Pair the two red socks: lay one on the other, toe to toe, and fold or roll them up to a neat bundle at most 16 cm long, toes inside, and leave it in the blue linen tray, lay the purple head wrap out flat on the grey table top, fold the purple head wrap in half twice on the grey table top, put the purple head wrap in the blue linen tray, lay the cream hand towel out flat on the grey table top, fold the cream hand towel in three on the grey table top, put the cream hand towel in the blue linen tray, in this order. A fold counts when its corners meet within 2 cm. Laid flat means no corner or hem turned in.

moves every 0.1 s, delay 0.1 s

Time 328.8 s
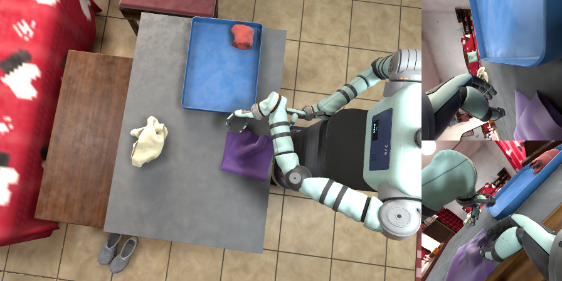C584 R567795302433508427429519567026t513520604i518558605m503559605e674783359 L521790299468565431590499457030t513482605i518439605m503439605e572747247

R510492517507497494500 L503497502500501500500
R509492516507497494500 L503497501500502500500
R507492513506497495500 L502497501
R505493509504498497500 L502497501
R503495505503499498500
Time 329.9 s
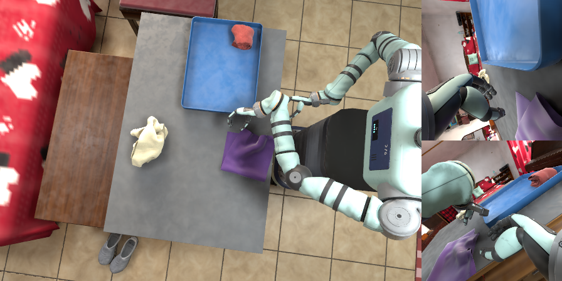C584 R572791312439526425427518566026t513520604i518558605m503559605e670771381 L522789301467565432589499455030t513482605i518439605m503439605e573747247

R505492525508492496500 L508500503499504503500
R506490530510490495500 L509500504499505503500
R506489531511490495500 L510502504500505502500
R505489530512490495500 L510503503500504502500
R504489528512489495500 L509503502499504502500
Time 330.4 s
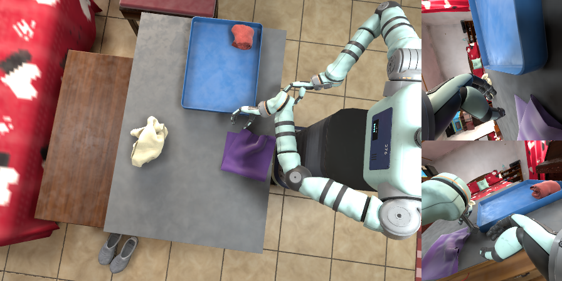C584 R575788326454542422419514556026t513520604i518558605m503559605e663748402 L526790303458563435585503448030t513482605i518439605m503439605e573748246

R503490527512490496500e483439517 L509503502500504502500
R503491525513490497500 L509504502500502502500
R503491524513490497500e487447505 L509505501500501501500
R503491522513491497500 L509505501
R501491520514491498500 L508505501e501499504
